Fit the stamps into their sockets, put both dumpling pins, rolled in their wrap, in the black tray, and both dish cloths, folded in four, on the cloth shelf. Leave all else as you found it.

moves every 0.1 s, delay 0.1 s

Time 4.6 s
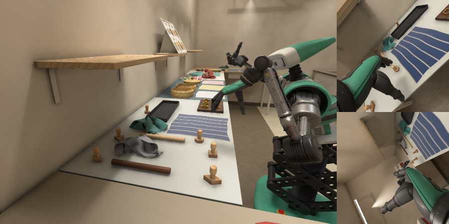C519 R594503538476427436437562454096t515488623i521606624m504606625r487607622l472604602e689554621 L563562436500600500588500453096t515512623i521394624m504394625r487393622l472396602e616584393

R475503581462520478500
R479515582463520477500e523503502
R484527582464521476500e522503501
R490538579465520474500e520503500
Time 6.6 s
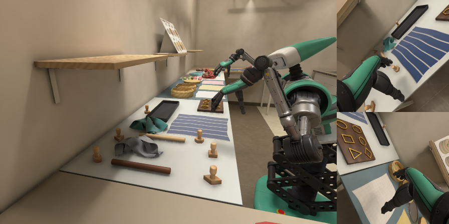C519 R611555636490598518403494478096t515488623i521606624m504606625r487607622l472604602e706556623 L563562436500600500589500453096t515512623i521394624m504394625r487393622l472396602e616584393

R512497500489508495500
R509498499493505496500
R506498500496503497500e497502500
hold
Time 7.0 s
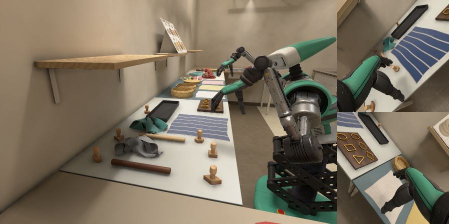C519 R617554636499600502401499490096t515488623i521606624m504606625r487607622l472604602e706555623 L563562436500600500589500453096t515512623i521394624m504394625r487393622l472396602e616584393

hold
R500500499500500500500
hold
Lm500501500r500501500
L498501500t500494501i500506501m500506500r500506500l500504502
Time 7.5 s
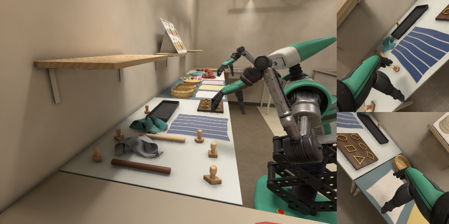C519 R618554636500600500400500491096t515488623i521606624m504606625r487607622l472604602e705556623 L563562436500600500588500453096t515512623i521394624m504394625r487393622l472396602e616584393

L495502500500499500500t500489501i500511501m500512500r500512500l500509504
L490506501500498500500t500489501i500512501m500512500r500512500e505496495
L484511502500498500500t500488500i500512500m500512500r500512500e506496494
L477515503500497500500t500488500i500511500m500512500r500512500l501505503e503497497
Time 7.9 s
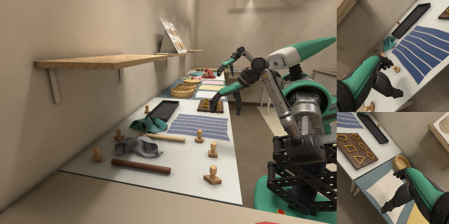C519 R618554636500600500400500491096t515488623i521606624m504606625r487607622l472604602e705556623 L560564437500600499589499455080t515501624i521406626m504406625r488405622l472404606e617583392

L469519504500495500500t500488500i500511500m500512500r500512500l501510503
L466522505500495501500t500494500i500502500m500502500r500506500
L466524504500495501500t501481498i500509499m500504499r500504500l500509501
L469521503500495501500t500497500i500503500m500503500
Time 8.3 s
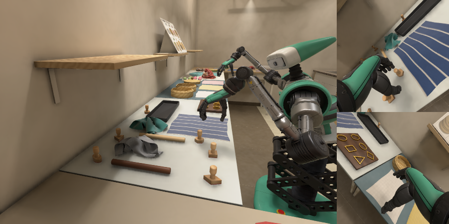C519 R618554636500600500400500491096t515488623i521606624m504606625r487607622l472604602e705556623 L546573438501600499592499461058t515489624i521416626m504416625r488417622l473414609e618581391

L474518503500496501500t500489499i500507499m500506499
L481512503500497501500t499507500i500499500m500502500
L488506503t500505500
L493502502m500499501
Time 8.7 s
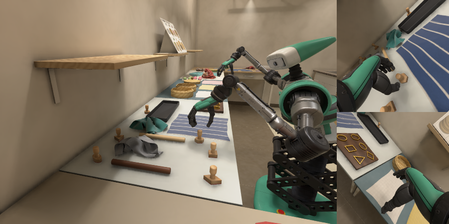C519 R618554636500600500400500491096t515488623i521606624m504606625r487607622l472604602e705556623 L536580440501600499594499466046t515482624i521422625m504421625r488419622l473417609e616578390

hold
hold
hold
hold
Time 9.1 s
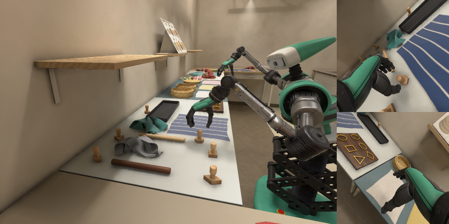C519 R618554636500600500400500491096t515488623i521606624m504606625r487607622l472604602e705556623 L535580440500600499594500466052t515486624i521420625m504420626r488419622l473417609e616576390

L501501500
L501503500
L501506500
L500508500500499500500
L500511501
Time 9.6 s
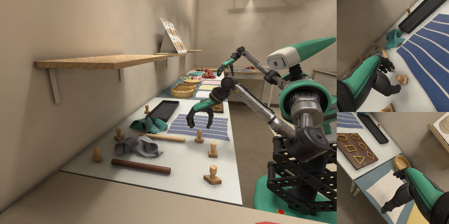C519 R618554636500600500400500491096t515488623i521606624m504606625r487607622l472604602e705556623 L535582440500600499594500466052t515486624i521420625m504420626r488419622l473417609e616578390

L501514502
L501513501
L501510501
L500506501
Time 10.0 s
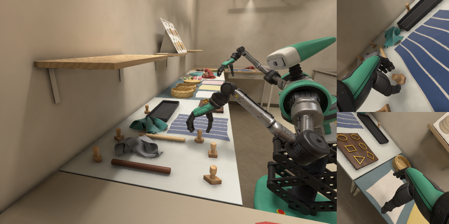C519 R618554636500600500400500491096t515488623i521606624m504606625r487607622l472604602e705556623 L535587441500600499594500467052t515486624i521420625m504420626r488419622l473417609e618582391

L500504500
hold
hold
L500500500
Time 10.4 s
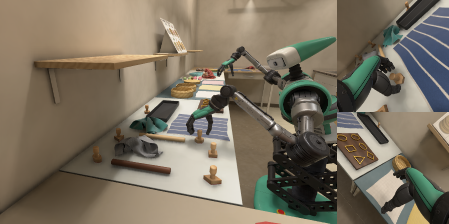C519 R618554636500600500400500491096t515488623i521606624m504606625r487607622l472604602e705556623 L535589441500600499594500467052t515486624i521420625m504420626r488419622l472417609e618583391

hold
Lt500497500i500502500m500503499r500503500l500503500
Lt500495500i500505500m500505499r500505500l500506500
Lm500505500r500505500
Lt500496500i500505500m500504500r500505500l500506500
Lt500496500i500504500m500504500r500505500l500506500
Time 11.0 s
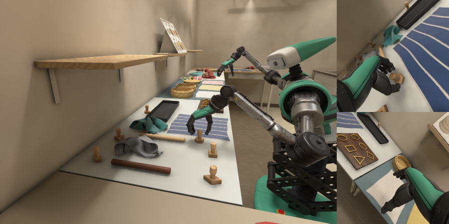C519 R618554636500600500400500491096t515488623i521606624m504606625r487607622l472604602e705556623 L535589441500600499594500467043t515482624i521425625m504424625r488424622l472423609e618583391

Li500504500m500505500r500505500l500505500
Lt500497500i500504500r500505500l500505500
Lt499497500i500504500m500504500r500505500l500505500
Lt499497500i500504500m500504500r500505500l500505500
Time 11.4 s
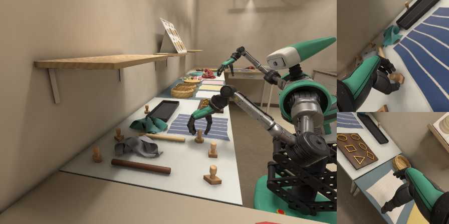C519 R618554636500600500400500491096t515488623i521606624m504606625r487607622l472604602e705556623 L535589441500600499594500467034t516479624i521430625m504430625r488430622l472429609e618583391

Lt500496500i500504500m500504500r500505500l500505500
Lt500496500i500504500m500504500r500505500l500505500
Lt500496500i500504500m500504500r500505500l500505500
Lt500496500i500504500m500504500r500505500l500505500
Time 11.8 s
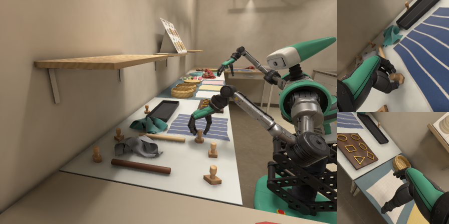C519 R618554636500600500400500491096t515488623i521606624m504606625r487607622l472604602e705556623 L535589441500600499594500467025t515474624i521435625m504434625r488436622l472436609e618583391

Lt500496500i500504500m500504500r500505500l500505500
Lt500496500i500504500m500504500r500505500l500505500
Lt500496500i500504500m500505500r500505500l500505500
Lt500501500i500504500m500499500r500505500l501505500
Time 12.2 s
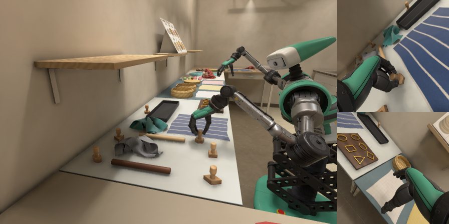C519 R618554636500600500400500491096t515488623i521606624m504606625r487607622l472604602e705556623 L535589441500600499594500467017t515471624i521439625m504438625r488442622l472442609e618583391

Lt500499500i500501500m500501500r500503500
Lt501488497i500504499m500503499r500501500l500499500
Lt502479494i500508497m500506498r500499500l500497500
Lt502481494
